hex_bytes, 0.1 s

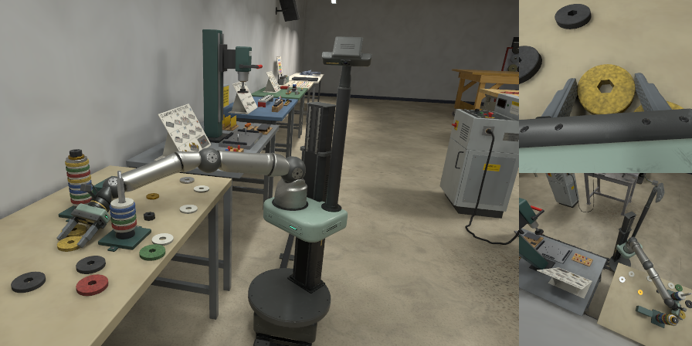R -564 584 987, -34 49 -81, -92 0 38, 75. Base. Camera 601, 1 33 94, 100 -3 0

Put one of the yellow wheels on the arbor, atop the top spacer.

8458007CF80080080068F800800800
